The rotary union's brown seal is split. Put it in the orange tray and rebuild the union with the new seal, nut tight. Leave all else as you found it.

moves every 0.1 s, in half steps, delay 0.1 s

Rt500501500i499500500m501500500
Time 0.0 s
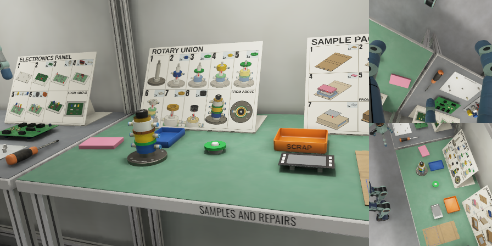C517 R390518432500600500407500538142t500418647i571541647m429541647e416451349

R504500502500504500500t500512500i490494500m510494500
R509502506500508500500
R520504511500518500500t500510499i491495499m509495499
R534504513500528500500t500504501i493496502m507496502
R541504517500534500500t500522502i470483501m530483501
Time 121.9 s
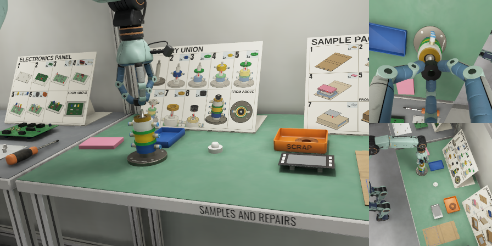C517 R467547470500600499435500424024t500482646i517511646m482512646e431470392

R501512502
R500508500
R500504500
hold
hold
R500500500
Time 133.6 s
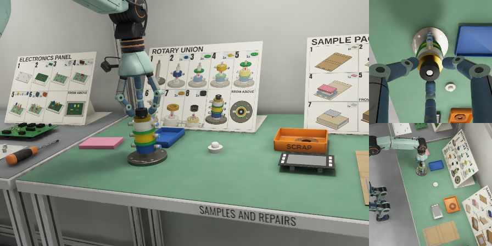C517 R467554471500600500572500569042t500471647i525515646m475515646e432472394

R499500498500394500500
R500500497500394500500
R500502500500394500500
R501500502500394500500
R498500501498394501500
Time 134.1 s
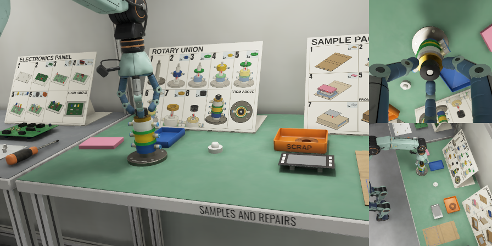C517 R467554470500600500482500598042t500471647i525515646m475515646e432471394

R499500498500394500500
R500500500500396500500
R500500500500394500500
R500500500500392500500
R502500499500394500500
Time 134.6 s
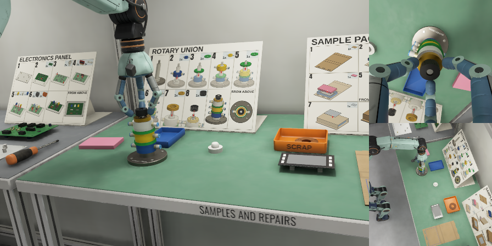C517 R467554470500600500408500538042t500471647i525515646m475515646e432471394

R502500499500394500500
R500500500500396500500
R500498500500400500500
R500498500500406500500
R500500500500430500500
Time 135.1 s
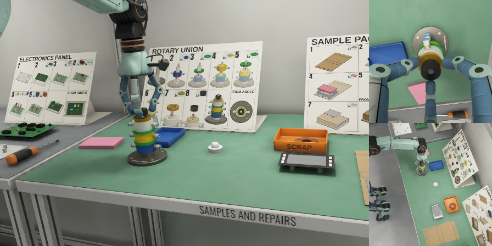C517 R467554470500600500416500446042t500471647i525515646m475515646e432471394

R500502500500454500500
R500502500500476500500
hold
hold
Rt500505500i496498501m503498501
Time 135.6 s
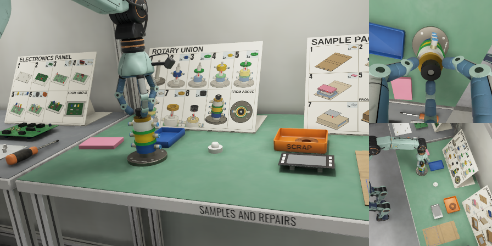C517 R467554470500600499436500423042t500471647i525515646m475515646e432472394

hold
Rt500505500i496497500m504498500
Rt500505500i495497500m505497500
Rt500505500i495497500m505497500
Rt500505500i495497500m505497500
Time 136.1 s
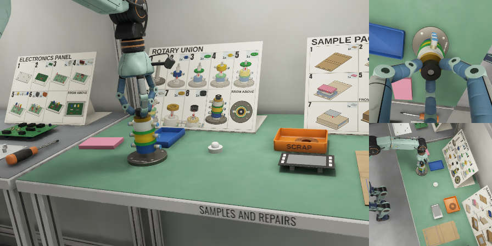C517 R467554470500600499436500423030t500478647i520512647m480512647e432472394

Rt500500499i499499500m505497500
R498500501t500510495i487492493m512493493
Rt500520490i475485485m524486485
R501500502t500522489i473485482m525486483
Rt500519491i475486485m522487486
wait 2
R498500501
R498502501500502500500
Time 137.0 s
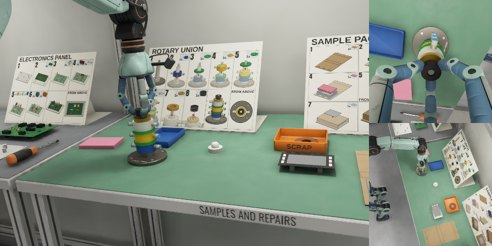C517 R467554470500600499436500423025t500480646i519511647m483510646e432472394

R498502501500514500500t500519491i474485484m523486485
R498502501500530500500t500522489i471483481m526484482
R498502501500554500500t500524486i468482477m528482479
R500502503500578500500t500525486i467482476m529482478
R498500501500594500500
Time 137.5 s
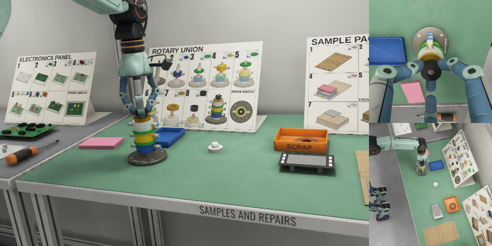C517 R467554470500600499416500446024t500480646i519510647m484510646e432472394

R498500501500598500500
R500500500500598500500
R500500500500600500500
R498502501500602500500
R498502501500600500500
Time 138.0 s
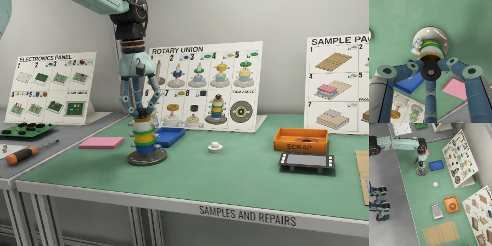C517 R468554470500600499406500534024t500480646i519510646m484510646e432472394

R498500501500600500500
R497500502500600500500
R497500502502600499500
R497500502502600499500
R497500502500600500500
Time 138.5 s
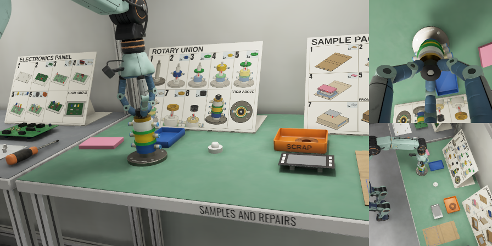C517 R468554470500600500480500598024t500480646i518510646m483510646e432471394

R497500502500600500500
R497500502500600500500
R497498502503600500500
R498498501503600500500
R498500501500600500500
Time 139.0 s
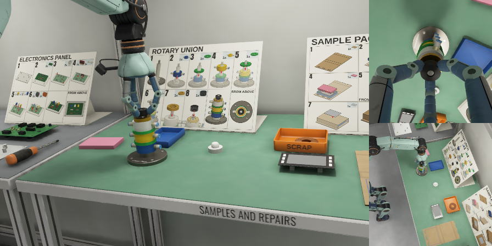C517 R468554470500600500560500580024t500480646i517510646m482509646e432471394

R500500503500600500500
R498500501500600500500
R498500501500600500500
R498500501500600500500
R500500503502600499500
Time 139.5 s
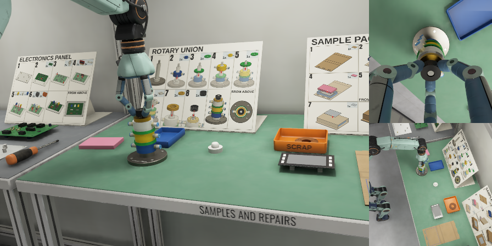C517 R467554470500600499600500500024t500480646i518511646m483510646e432472394

R501498502502600499500
R501498502500600500500
R500498503500600500500
R500498503499600498500
R500498503499598498500
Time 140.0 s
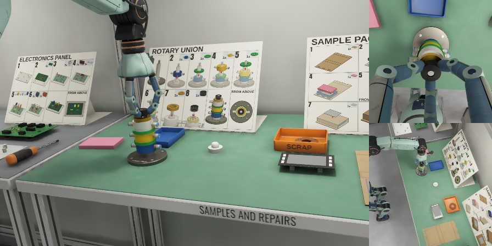C517 R467554470500600500560500420024t500480646i518511646m483510646e432472394

R500498503500596500500
R501498502502588499500i469481477m531482478
R501498502502566499500
R501498502500542500500
R501498502500520500500
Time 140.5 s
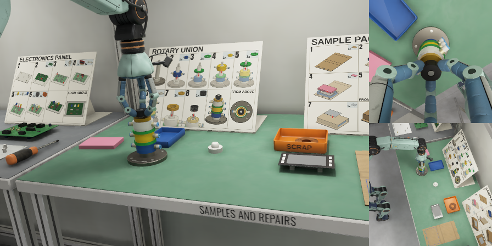C517 R467555470500600500486500401024t500481646i518511646m483510646e432472394

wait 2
Rt500519491i475485485m524485485
Rt500507497i491494496m509495496
Rt500499500i501500500m499500500
Rt500497500i502501500m498501500
Rt500495500i504502500m496502500
R502500499t500492500i506503499m494503499
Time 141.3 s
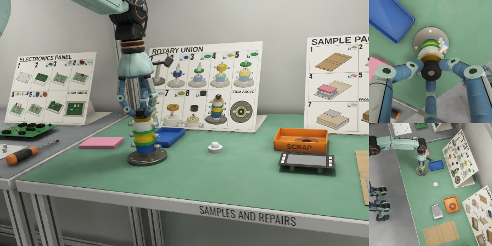C517 R467554470500600500483500401029t500479646i520512647m481512647e432472394

Rt500494500m494503499
Ri503501500m496502500
hold
hold
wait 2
R500500500500498500500
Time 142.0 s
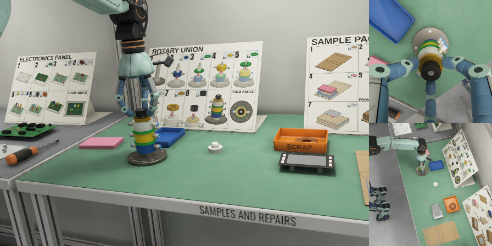C517 R468554470500600500483500401042t500471646i526514647m474515646e432471394

R500500500500486500500
R498500501500468500500
R498498501500440500500
R498498501500416500500
R500500500500404500500
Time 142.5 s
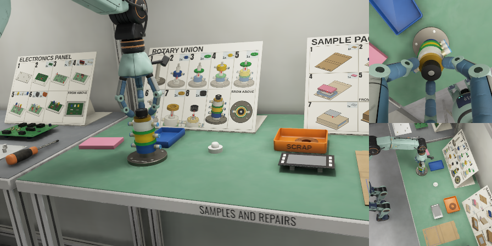C517 R467554470500600500517500401042t500471646i526514647m474515646e432471394

R502500499500396500500
R502500499500394500500
R502500499500394500500
R500500500500394500500
R499500498500394500500
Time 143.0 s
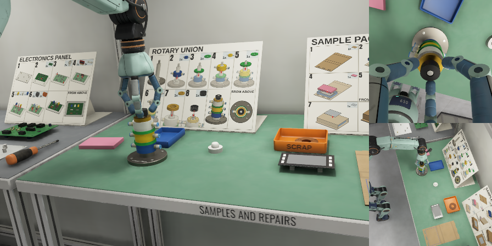C517 R468554470500600500591500458042t500471646i526514647m474515646e432471394

R499500498498394501500
R500500500498394501500
R501500502500394500500
R500500500500396500500
R500500500500394500500
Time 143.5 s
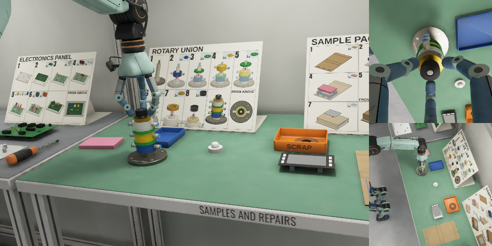C517 R468554470500600500585500553042t500471646i526514647m474515646e432471394

R498500501500394500500
R500502500500394500500
R500500500500394500500
R501500502500392500500
R500500500498394501500
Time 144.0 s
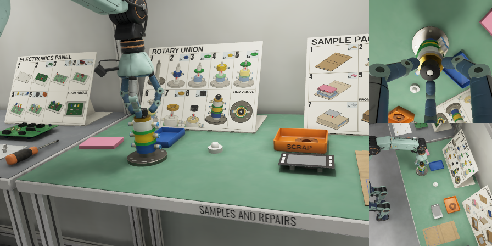C517 R467554470500600500502500600042t500471646i526514647m474515646e432471394

R500502500498394501500
R500500500500396500500
R500500500500394500500
R498500501500394500500
R498500501500394500500
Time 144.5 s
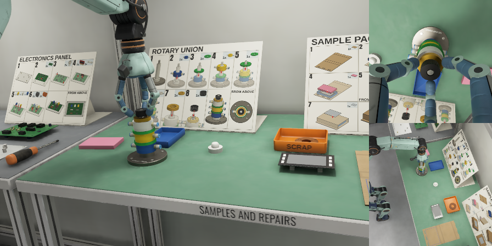C517 R467554470500600499417500556042t500471646i526514647m474515646e432472394

R500500500500394500500
R500500497500394500500
R502500499500394500500
R500500500500398500500
R498502501500406500500
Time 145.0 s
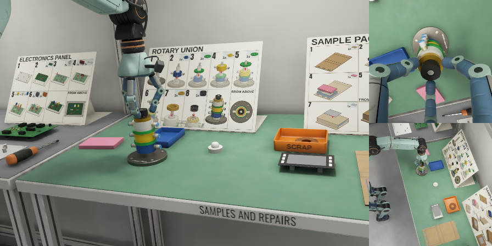C517 R467554470500600499408500462042t500471646i526514647m474515646e432472394

R498502501500428500500
R500500500500454500500
R500500500500478500500
hold
hold
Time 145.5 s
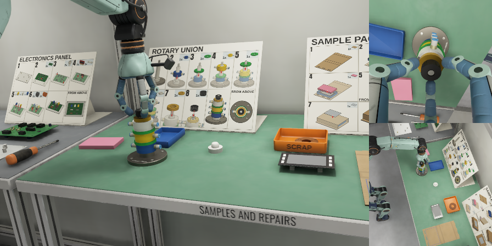C517 R467555470500600499436500423042t500471646i526514647m474515646e432472394

R500500500500500500500t500504500i495498500m504498500
hold
Ri495498500m504497500
Rt500504501i495497500m504497500
Ri496497500m504497500
Rt500504500i500499500m504498500
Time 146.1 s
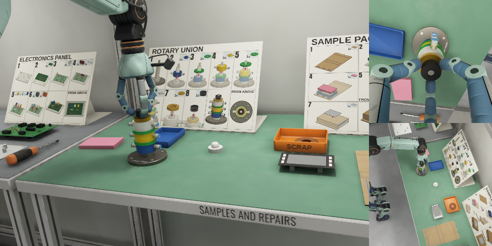C517 R467555470500600499436500423032t500476646i521512647m479512646e432472394

R500500500t500506500m504498500
Rt500502500i497498499m501500500
Rt500511495i484491492m512493493
Rt500518490i475485485m522487486
Rt500519490i475485485m523487486
Rm522487487
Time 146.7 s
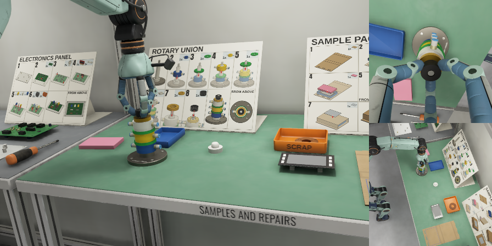C517 R467555470500600499436500423025t500480646i518511646m483510646e432472394

Ri476486486
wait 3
R500500500500502500500
R500498500500514500500
R500498500500530500500
R500498500500554500500
R500500500500578500500
R500500500500592500500
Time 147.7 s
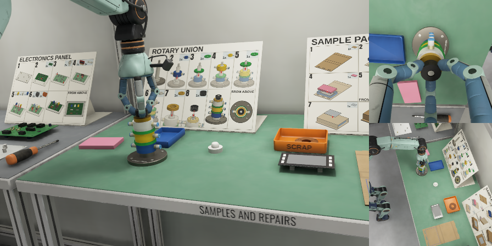C517 R467555470500600499420500440025t500480646i519511646m483510646e432472394

R500498500500598500500t500519490i474486485m523486486
R499498498500598500500t500522488i471484482m526485483
R499498498502600499500t500524486i469483479m528483480
R499498498502600499500t500525485i468482477m530483478
R498498501500600500500
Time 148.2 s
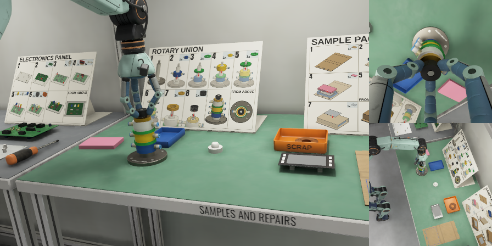C517 R467555470500600500403500525024t500480646i518511646m483510646e432471394

R498498501500598500500i468482478
R498496501500598500500
R498496501500598500500
R498496501500598500500
R498496501500600500500
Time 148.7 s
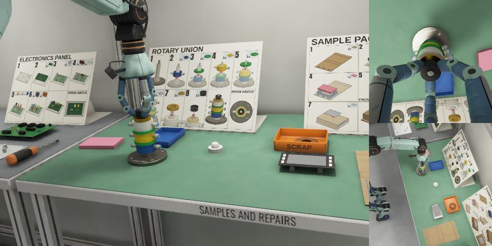C517 R468555470500600499462501593024t500480646i518510646m483510646e432472394

R498496501502600499500
R498496501502600499500
R498496501500600500500
R500496503500598500500
R500496503500600500500
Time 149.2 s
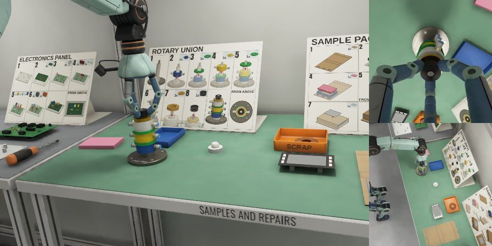C517 R468555470500600500552500586024t500480646i517511646m483510646e432472394

R500496503502600499500
R501496502502600499500
R501496502500600500500
R501496502500600500500
R501496502500600500500
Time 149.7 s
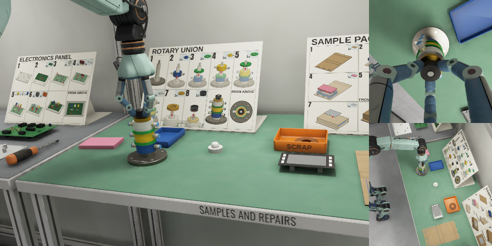C517 R467555470500600500600500509024t500480646i517511646m482509646e432472394

R500496500502600499500
R501496502499600498500
R501496502499598498500
R501496502500600500500
R500494500502598499500
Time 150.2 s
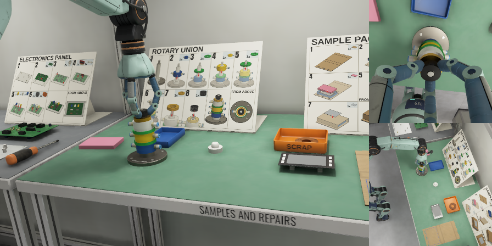C517 R467555470500600499567499426024t500480646i517511646m482510646e432472394

R500496500502596499500
R500496500500588500500
R502496499500566500500
R500496500500542500500
R500496500500520500500
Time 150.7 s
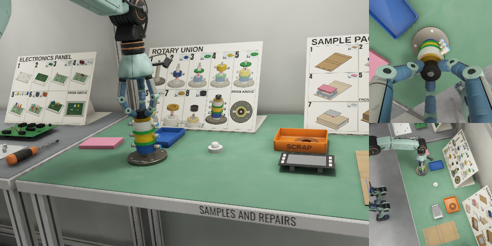C517 R467555470500600500492500400024t500480646i517511646m483510646e432472394

Rt500523488i471483480m528485481
Rt500518492i477486487m523488487
hold
Ri477486486
Rt500518491m523488486
R502494499
hold
Rt500519490i475485484m525487485
Rt500522488i473483481m527486482
Rt500524486i470482478m530484479
Rt500525485i469481477m531483477
Rt500513494i483490491m517491491
Rt500499500i500500501m500500501
Rt500497500i502501500m498501500
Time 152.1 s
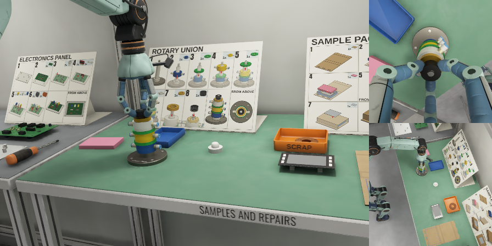C517 R467555470500600499483499401024t500480646i518511647m482510646e432472394

Rt500496500i504502500m497502500
R499498498t500493500i507503499m495503499
Rm494504499
Ri504502500m496503500
Ri501501500m498501500
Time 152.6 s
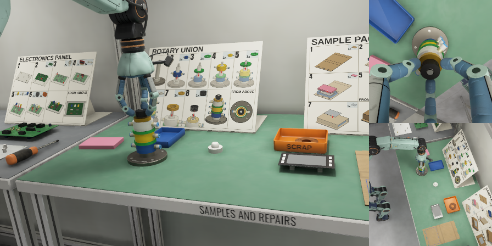C517 R467554470500600500483500401039t500472647i524514647m477513646e432471393

hold
hold
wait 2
R500500500500494500500
R501500502500478500500
R501500502500454500500
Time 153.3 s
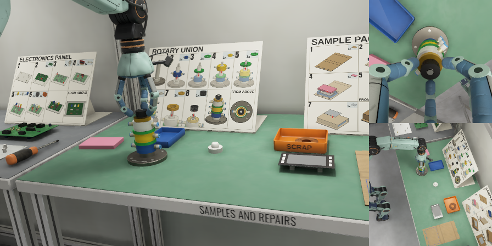C517 R467554470500600500487500401042t500471647i525515647m475514646e432471394

R500500500500428500500
R500500500500408500500
R500500500500398500500
R500500500500394500500
R498500501500396500500
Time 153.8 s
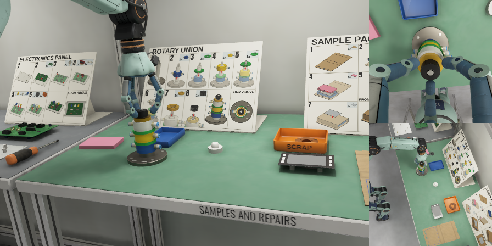C517 R468554470501600500560499420042t500471647i525515647m475514646e432471394

R498500501498394501500
R500500500498394501500
R500500500501394502500
R500500500501394502500
R502500499500394500500
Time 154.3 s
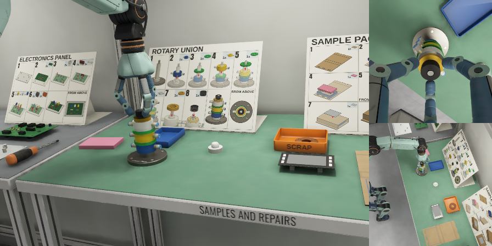C517 R467554470500600500600500507042t500471647i525515647m475514646e432471394

R503500500500394500500
R500500500500394500500
R500500500500394500500
R500500500500394500500
R500500500500396500500
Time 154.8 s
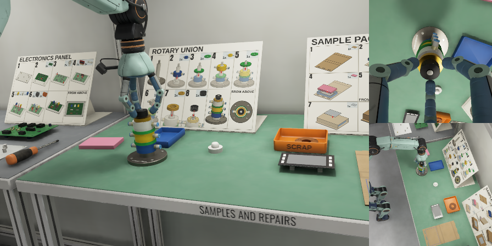C517 R468554470500600500549500587042t500471647i525515647m475514646e432471394

R500500500500396500500
R500500500499394498500
R500500500499392498500
R500500500498394501500
R500500500498394501500
